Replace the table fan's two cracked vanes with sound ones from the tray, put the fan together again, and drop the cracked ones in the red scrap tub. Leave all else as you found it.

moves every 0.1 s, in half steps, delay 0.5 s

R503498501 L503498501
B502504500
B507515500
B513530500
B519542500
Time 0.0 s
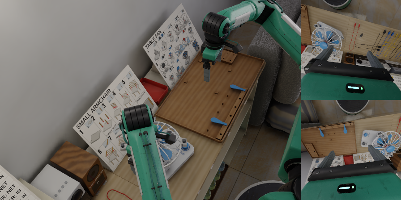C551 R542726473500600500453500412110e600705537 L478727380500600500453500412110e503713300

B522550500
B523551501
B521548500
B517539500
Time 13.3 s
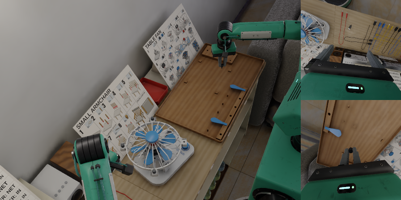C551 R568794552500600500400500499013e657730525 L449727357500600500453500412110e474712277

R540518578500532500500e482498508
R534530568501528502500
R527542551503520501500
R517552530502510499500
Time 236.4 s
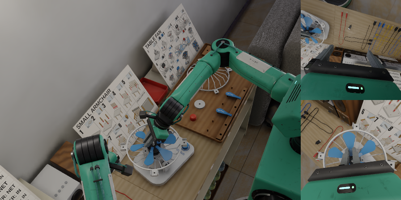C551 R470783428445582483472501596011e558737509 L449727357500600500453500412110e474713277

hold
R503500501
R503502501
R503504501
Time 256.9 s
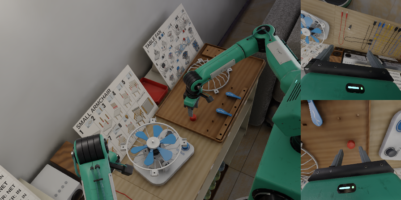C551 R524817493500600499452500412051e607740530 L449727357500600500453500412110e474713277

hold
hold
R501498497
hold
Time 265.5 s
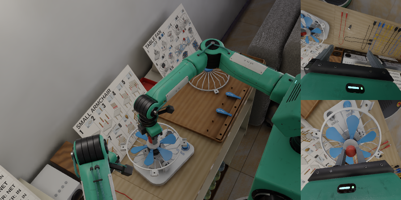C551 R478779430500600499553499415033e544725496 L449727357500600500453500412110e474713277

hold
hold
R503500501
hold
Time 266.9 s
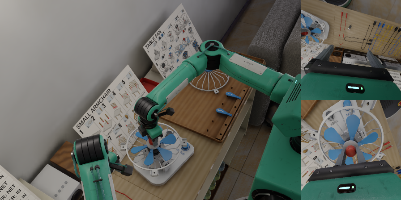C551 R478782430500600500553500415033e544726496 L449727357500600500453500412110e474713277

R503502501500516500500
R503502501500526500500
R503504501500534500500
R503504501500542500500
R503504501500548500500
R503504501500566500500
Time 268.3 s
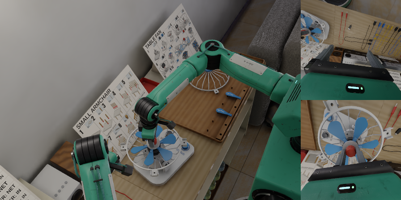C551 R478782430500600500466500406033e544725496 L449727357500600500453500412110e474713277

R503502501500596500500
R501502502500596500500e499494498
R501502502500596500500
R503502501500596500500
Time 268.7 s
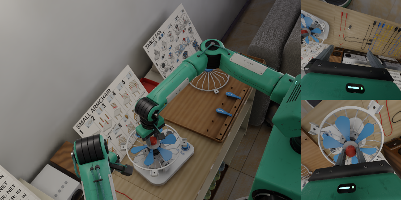C551 R478782430500600500418500442033e544725496 L449727357500600500453500412110e474713277

R503502501500596500500
R503502501500596500500
R503502501500596500500
R503502501500596500500
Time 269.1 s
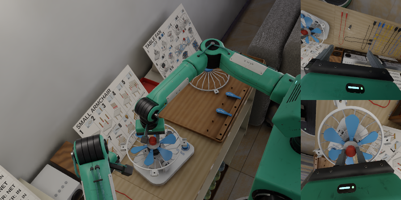C551 R478782430500600500401500516033e544723496 L449727357500600500453500412110e474713277

R503502501500596500500
R503502501500596500500e498492497
R503502501500596500500
R503502501500596500500
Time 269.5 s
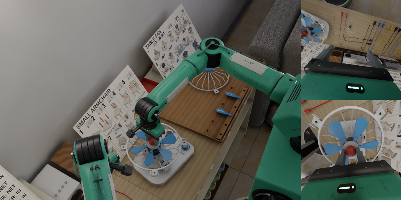C551 R478782430500600500435500576033e544723496 L449727357500600500453500412110e474713277

R503502501500596500500
R503502501500596500500
R501502502500598500500
R503502501500596500500
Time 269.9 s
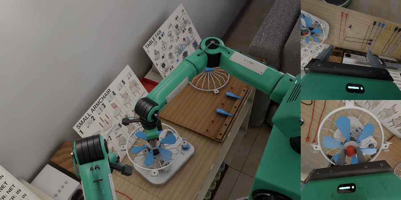C551 R478782430500600500498500600033e544721495 L449727357500600500453500412110e474713277

R503502501500596500500
R504502502500596500500
R504502502500596500500
R504502502500596500500e497490495
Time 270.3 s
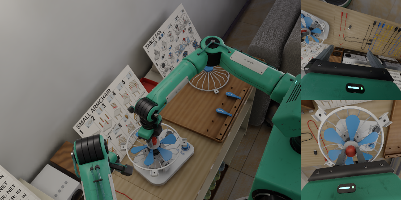C551 R478782430500600500563500578033e544720495 L449727357500600500453500412110e474713277

R503502501500592500500
R503502501500576500500
R503502501500554500500
R503502501500530500500
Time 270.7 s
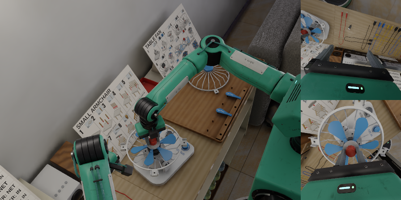C551 R478782430500600500598500519033e544719495 L449727357500600500453500412110e474713277

hold
hold
R503500501
R503500501500502500514
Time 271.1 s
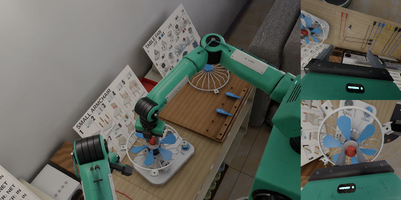C551 R478782430500600500594500465033e544717495 L449727357500600500453500412110e474713277

R503498501500502500511
R503498501500500500500
R503498501
hold
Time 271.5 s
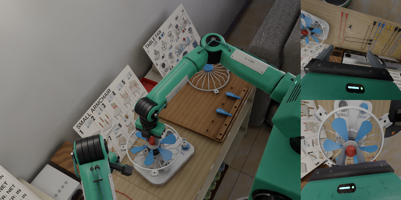C551 R478782430500600500588500453033e544717495 L449727357500600500453500412110e474713277

hold
R503498501500498500500
R503498501500486500500
R503498501500472500500
R503498501500452500500
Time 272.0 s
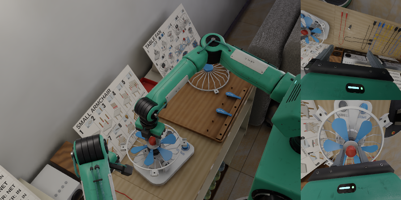C551 R478782430500600500588499453044e544717495 L449727357500600500453500412110e474713277

R503498501500434500500
R503498501500416500500
R503500501500404500500
R503500501500398500500
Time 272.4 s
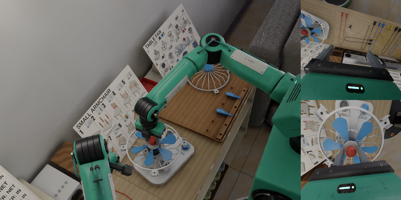C551 R478782430501600500593499462044e544717495 L449727357500600500453500412110e474713277

R503498501498396501500
R503498501498396501500
R504498502501396502500
R503498501501394502500
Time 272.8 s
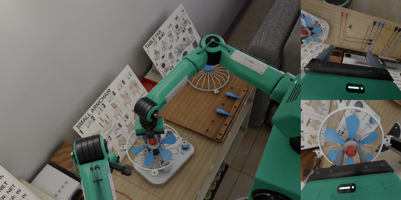C551 R478782430501600500598499520044e544719495 L449727357500600500453500412110e474713277

R503498501500396500500e499502498
R503500501500396500500
R503498501500396500500
R503498501500396500500
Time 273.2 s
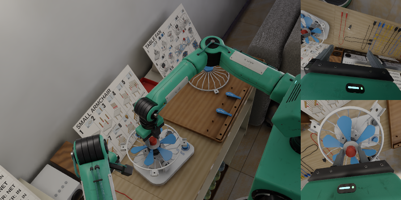C551 R478782431500600500557499582044e544721495 L449727357500600500453500412110e474713277

R503498501500394500500
R503500501500396500500
R503498501500396500500
R503498501500396500500
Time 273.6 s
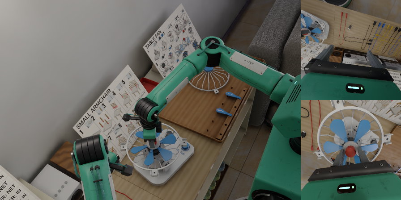C551 R478782430500600501484499599044e544721495 L449727357500600500453500412110e474713277

R503498501500396500500
R503498501500396500500
R503498501500396500500e500502500
R503500501500396500500
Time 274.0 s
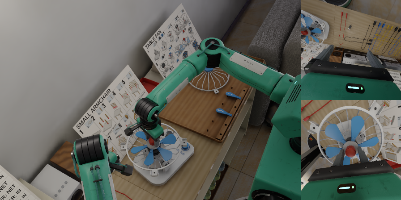C551 R478782430500600501420499560044e544723496 L449727357500600500453500412110e474713277

R503498501499396498500
R504498500499396498500
R504498500500396500500
R503498501500396500500
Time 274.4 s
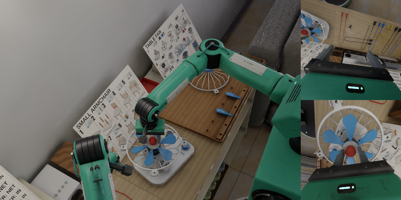C551 R478782430499600500401499488044e544724496 L449727357500600500453500412110e474713277

R503498501500396500500
R503498501500396500500
R503498501500398500500e500500500
R503498501500408500500
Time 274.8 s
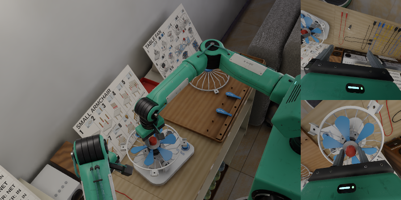C551 R478782430500600500437500422044e544725496 L449727357500600500453500412110e474713277

R503498501500422500500
R503500501500442500500
R503498501500460500500
R503498501500480500500
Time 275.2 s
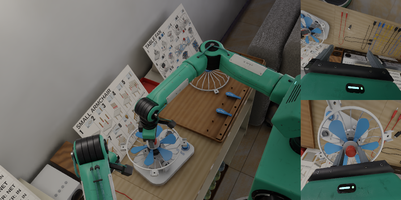C551 R478782430500600500508500400044e544726496 L449727357500600500453500412110e474713277

hold
hold
R503498501500500500460
R503498501498500501460
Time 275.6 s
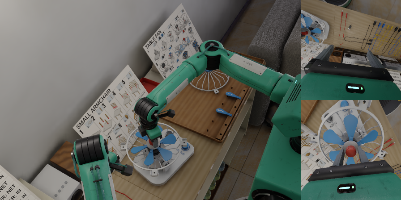C551 R478782430501600500551500414044e544726496 L449728357500600500453500412110e474713277

R503498501498500501467
hold
hold
hold
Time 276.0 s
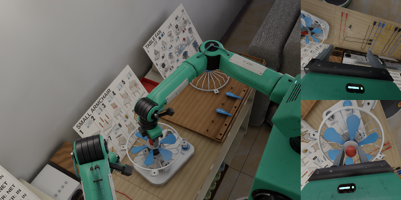C551 R478782430501600500553500415033e544726496 L449727357500600500453500412110e474713277

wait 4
R503498501500508500500
R503500501500518500500
R503500501500528500500
R503500501500534500500
R503500501500540500500
R503500501500548500500
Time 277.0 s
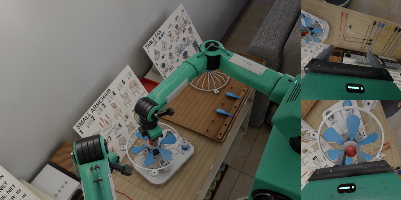C551 R478782430500600500553499415033e544726496 L449727357500600500453500412110e474713277

R503500501500566500500
R503500501500582500500
R503500501500592500500
R503500501500594500500e499494498
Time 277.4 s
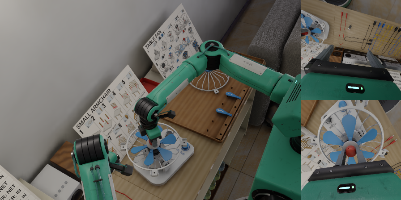C551 R478782430500600500534500406033e544726496 L449727357500600500453500412110e474713277

R503500501500594500500
R503500501500596500500
R501500502500596500500
R501500502500594500500
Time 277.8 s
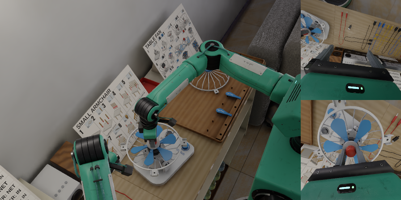C551 R478782430500600500483500402033e544726496 L449727357500600500453500412110e474713277

R501500502500594500500
R501500502500596500500
R501500502500596500500
R501500502500594500500
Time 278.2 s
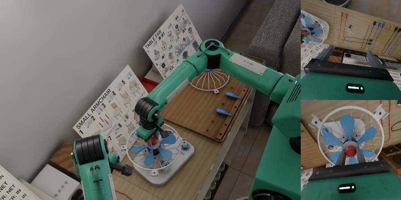C551 R478782430500600500423500436033e544725496 L449727357500600500453500412110e474713277

R503500501500594500500
R503500501500594500500e498492497
R503500501500594500500
R503500501500596500500
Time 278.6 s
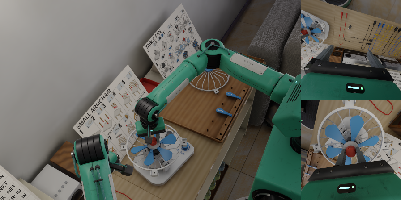C551 R478782430500600500400500500033e544724496 L449727357500600500453500412110e474713277

R504500502500594500500
R504500502500594500500
R504500502500596500500
R504500502500596500500
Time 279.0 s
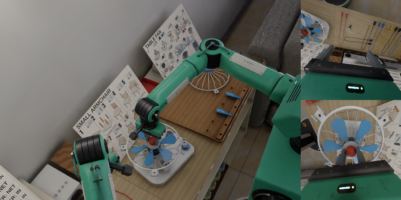C551 R478782430500600500423500564033e544723496 L449728357500600500453500412110e474713277

R504500502500594500500
R503500501500594500500
R503500501500594500500
R503500501500594500500e498490497
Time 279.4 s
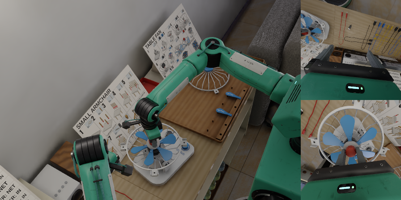C551 R478782430500600500482500598033e544722496 L449727357500600500453500412110e474713277

R504500502500594500500
R504500502500596500500
R504500502500596500500
R503500501500594500500
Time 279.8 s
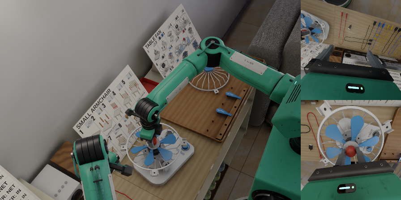C551 R478782430500600500549500587033e544721495 L449727357500600500453500412110e474713277

R503500501500594500500
R503500501500592500500
R503500501500574500500
R503500501500552500500
